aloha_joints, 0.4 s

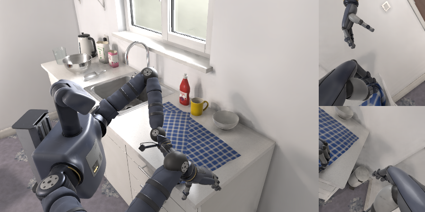R joints 103 47 -79 102 -90 73 -157, 551 -142 1071, 0 0 -100, 82 57 0, 96, tips 15 -12 123, 21 106 124, 4 106 125, -13 107 122, -28 104 102. L joints -54 146 41 129 -12 -26 125, 474 7 953, 29 -37 -88, -55 69 -47, 0, tips 14 -41 125, 22 -49 125, 4 -49 126, -12 -47 122, -27 -49 109. Torso joints 608. Camera 498 -744 1789, -11 85 -52, 99 11 -3
[-0.937, 2.542, 0.718, 2.258, -0.201, -0.458, 2.190, 0.00, 0.014, -0.041, 0.125, 0.022, -0.049, 0.125, 0.004, -0.049, 0.126, -0.012, -0.047, 0.122, -0.027, -0.049, 0.109, 1.804, 0.821, -1.385, 1.781, -1.580, 1.282, -2.743, 1.00, 0.015, -0.012, 0.123, 0.021, 0.106, 0.124, 0.004, 0.106, 0.125, -0.013, 0.107, 0.122, -0.028, 0.104, 0.102, 0.608]

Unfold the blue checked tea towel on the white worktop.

[-0.938, 2.540, 0.719, 2.258, -0.202, -0.458, 2.190, 0.20, 0.015, -0.024, 0.124, 0.022, -0.069, 0.126, 0.004, -0.068, 0.125, -0.014, -0.072, 0.122, -0.029, -0.075, 0.110, 1.804, 0.821, -1.385, 1.781, -1.580, 1.282, -2.743, 1.00, 0.015, -0.012, 0.123, 0.021, 0.106, 0.124, 0.004, 0.106, 0.125, -0.013, 0.107, 0.122, -0.028, 0.104, 0.102, 0.608]
